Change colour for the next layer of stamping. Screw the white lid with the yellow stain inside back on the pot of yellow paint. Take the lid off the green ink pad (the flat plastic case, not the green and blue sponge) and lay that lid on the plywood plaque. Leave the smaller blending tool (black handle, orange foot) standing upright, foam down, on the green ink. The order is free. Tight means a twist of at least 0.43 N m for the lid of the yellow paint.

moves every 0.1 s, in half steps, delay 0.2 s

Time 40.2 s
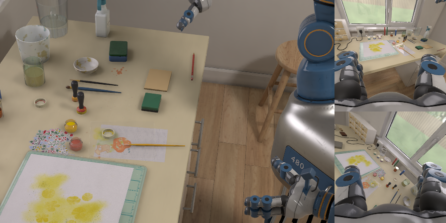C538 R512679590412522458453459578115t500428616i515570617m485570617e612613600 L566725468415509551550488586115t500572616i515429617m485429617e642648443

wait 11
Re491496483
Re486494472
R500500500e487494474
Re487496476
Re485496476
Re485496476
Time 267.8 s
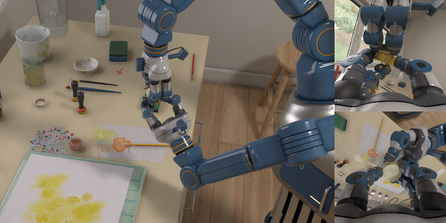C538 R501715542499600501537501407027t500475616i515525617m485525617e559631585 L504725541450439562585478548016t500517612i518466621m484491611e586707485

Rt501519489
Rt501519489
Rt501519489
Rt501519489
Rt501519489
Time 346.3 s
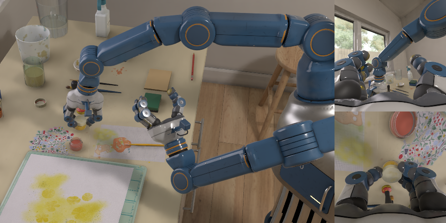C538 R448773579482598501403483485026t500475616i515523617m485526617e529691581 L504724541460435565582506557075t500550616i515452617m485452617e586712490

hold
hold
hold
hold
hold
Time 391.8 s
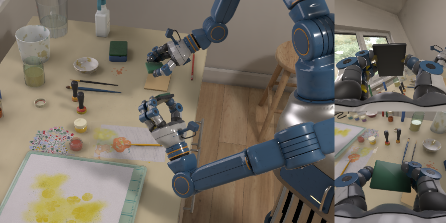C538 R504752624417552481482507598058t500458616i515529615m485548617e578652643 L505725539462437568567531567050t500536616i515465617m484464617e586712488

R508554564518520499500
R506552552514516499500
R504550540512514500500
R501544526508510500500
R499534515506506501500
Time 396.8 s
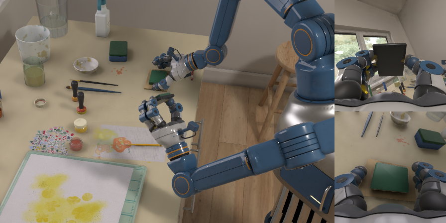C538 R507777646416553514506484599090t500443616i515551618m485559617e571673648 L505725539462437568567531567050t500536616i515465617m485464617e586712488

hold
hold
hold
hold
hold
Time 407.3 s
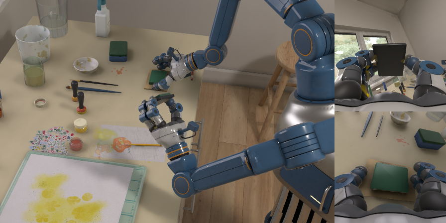C538 R507777646416553514506484598087t500444616i515553618m485554617e571673648 L505725539462437567567531567049t500536615i515465617m485464617e586712488

hold
hold
hold
hold
hold
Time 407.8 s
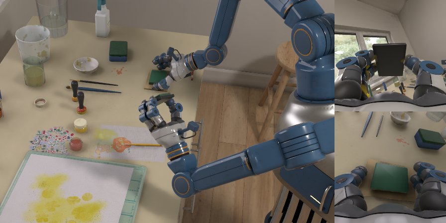C538 R507777646416553514506484598087t500444616i515553618m485554617e571673648 L505725539462437568567531567049t500536615i515465617m485464617e586712488

hold
hold
hold
hold
hold
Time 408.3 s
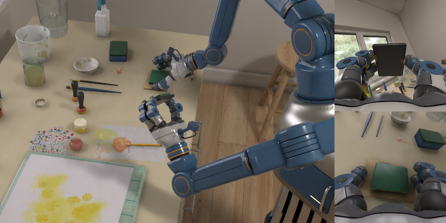C538 R507777646416553514506484598087t500444616i515553618m485554617e571673648 L505725539462437567567531567049t500536615i515465617m485464617e586712488

hold
hold
hold
hold
hold
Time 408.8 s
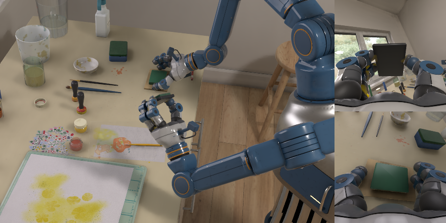C538 R507777646416553514506484598087t500444616i515553618m485554617e571673648 L505725539462437568567531567049t500536615i515465617m485464617e586712488

hold
hold
hold
R502492500t500499500i500502499m500502500 Lt500487496m499512497
R502484498
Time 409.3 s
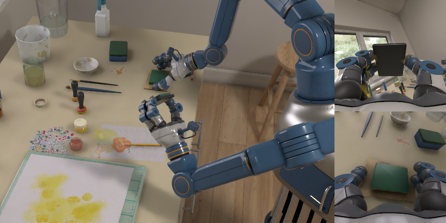C538 R507777646416553514506484598087t500444616i515553618m485554617e571673648 L505725539462437567567531567049t500536615i515465617m485464617e586712488

R500470490498498500500i500502500
R498460480494496499500
R497450464492490500500
R496444448488486500500
R495444432482482501500
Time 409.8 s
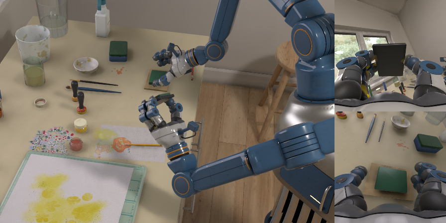C538 R507771644416553512505486599089t500444616i515555617m485555617e571667647 L505725539462437567567531567050t500536615i515464617m484464617e586712488

R494446420480478500500
R493444414478474500500
R493442410474472501500
R490442408472472501500
R488442409472470501500
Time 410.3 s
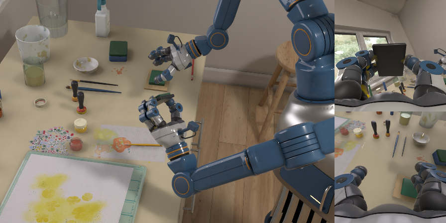C538 R505755625416553488487502599089t500444616i515556618m485555617e575654642 L505725539462437567567531567050t500536615i515464617m484464617e586712488

R488442407472470501500
R487444405472470501500
R489446402472470501500
R491446402472470501500
R491446404472470501500
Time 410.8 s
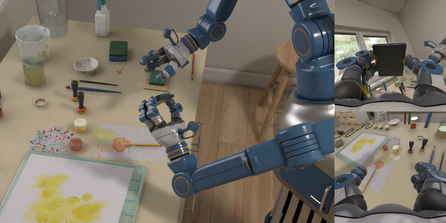C538 R502740599424545453461527588089t500444616i515556618m485555617e578648640 L506725539462437567567531567050t500536615i515464617m484464617e586712488

R490446406472470501500
R490448408472470501500
R495450409472470501500
R496454415474472501500
R499462423476474503500e469530498
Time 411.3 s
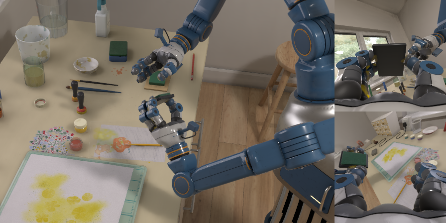C538 R500726573441528424439547564089t500444616i515556618m485555617e572649637 L505725539462437567567531567050t500536615i515464617m484464617e586712488

R505474432480478502500e472534501
R509484443484482501500
R512494457488488500500
R510502469492492500500
R509508482 Lm501512497
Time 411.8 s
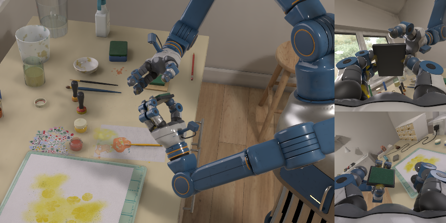C538 R500717553460510409427557538089t500444616i515556618m485555617e564656636 L505725539462437568567531567050t500536615i515464617m484464617e586712488

R506508489
R505504495
hold
hold
hold
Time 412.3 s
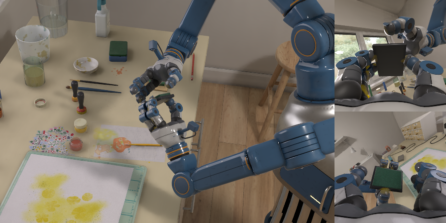C538 R502718548464507407426558533089t500444616i515556618m485555617e561660636 L505725539462437567567531567050t500536615i515464617m485464617e586712488

hold
hold
hold
hold
hold
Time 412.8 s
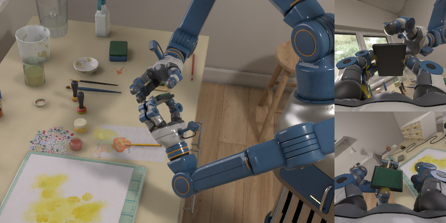C538 R502718548464507407426558533089t500444616i515556618m485555617e562660636 L505725539462437567567531567050t500536615i515464617m485464617e586712488

hold
hold
hold
hold
hold
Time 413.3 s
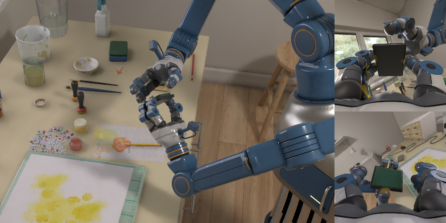C538 R502718548464507407426558533089t500444616i515556618m485555617e562660636 L505725539462437567567531567050t500536615i515464617m485464617e586712488

hold
hold
hold
hold
hold
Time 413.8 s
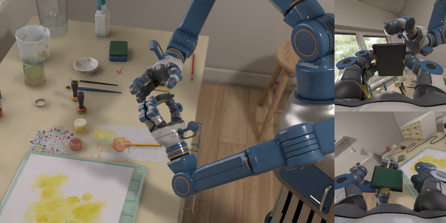C538 R502718548464507407426558533089t500444616i515556618m485555617e562660636 L505725539462437567567531567050t500536615i515464617m485464617e586712488

hold
hold
hold
hold
hold
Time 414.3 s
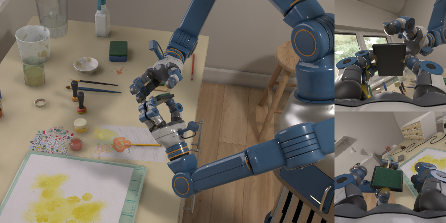C538 R502718548464507407426558533089t500444616i515556618m485555617e562660636 L505725539462437567567531567050t500536615i515464617m485464617e586712488

hold
hold
hold
hold
hold
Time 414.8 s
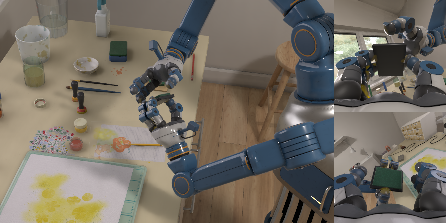C538 R502718548464507407426558533089t500444616i515556618m485555617e562660636 L505725539462437567567531567050t500536615i515464617m485464617e586712488

hold
hold
hold
hold
hold
